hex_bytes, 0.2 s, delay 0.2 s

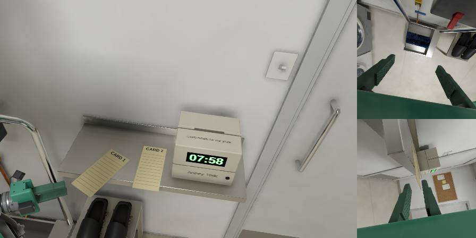R -285 736 472, 92 2 39, 2 -100 2, 26. L -756 712 568, 0 100 0, 99 0 -11, 104. Base. Camera 735, 6 67 74, 100 -8 0

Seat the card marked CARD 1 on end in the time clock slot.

800800800800800800C0B800800800800800800000800800800
